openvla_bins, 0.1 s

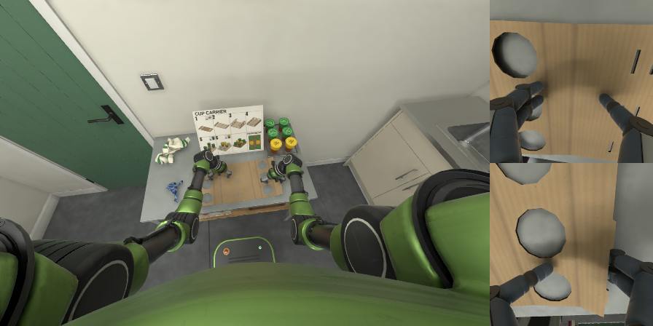R 167 119 1009, -1 50 86, 99 -13 9, 49, tips 0 -33 127, 12 33 132, -12 33 131. L -154 86 1006, -10 50 86, 99 -3 13, 84, tips 0 51 146, 12 -50 147, -12 -50 147. Base. Head -6 60. Camera 1717, 0 -50 -86

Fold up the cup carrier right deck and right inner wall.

127 127 127 130 138 122 98 128 127 129 128 128 128 128 128 128 128 128 128 128 128 128 169 128 128 128 128 128 128 128 128 128 128 128 128 128 128
